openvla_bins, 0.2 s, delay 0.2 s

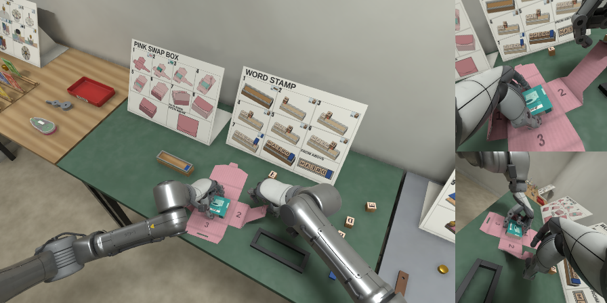R 103 162 906, -9 49 86, -75 -60 26, 16, tips 16 27 121, 18 73 124, 7 47 80, -11 43 71. L -35 177 1003, 33 67 66, -36 74 -57, 41, tips 12 -12 134, 17 -90 135, 7 -47 78, -11 -44 70. Base. Camera 918, -6 -61 -79

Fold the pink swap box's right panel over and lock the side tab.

105 120 132 128 128 128 23 128 128 128 128 128 128 128 128 128 128 128 128 128 128 128 128 128 128 114 128 128 128 128 128 128 128 128 128 128 128 128 128 128 128
